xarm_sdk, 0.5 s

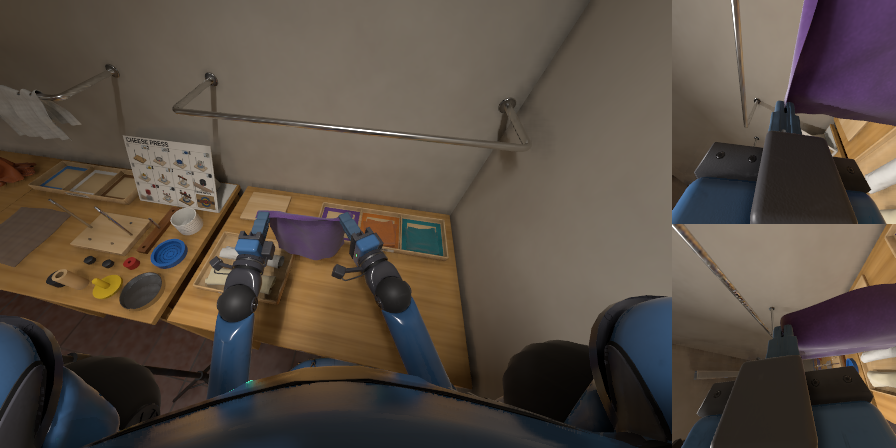R 468 -38 359, 91 42 3, 3 2 -100, 2. L 479 177 360, 99 -9 4, 4 1 -100, 2. Base. Camera 104 -3 832, 59 -2 -80, -3 -100 0
right.set_servo_cartesian([468.1, -37.6, 359.1, -88.1, 0.1, -65.4])
right.set_gripper_position(19)
left.set_servo_cartesian([478.8, 177.4, 360.3, -88.0, 0.6, -95.4])
left.set_gripper_position(16)
base.move(0.0, 0.0, 0.0)

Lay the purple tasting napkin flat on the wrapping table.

right.set_servo_cartesian([467.8, -37.1, 359.3, -88.1, 0.0, -65.5])
right.set_gripper_position(0)
left.set_servo_cartesian([478.8, 178.4, 360.1, -88.0, 0.5, -95.4])
left.set_gripper_position(0)
base.move(-1.3, -4.4, -8.9)
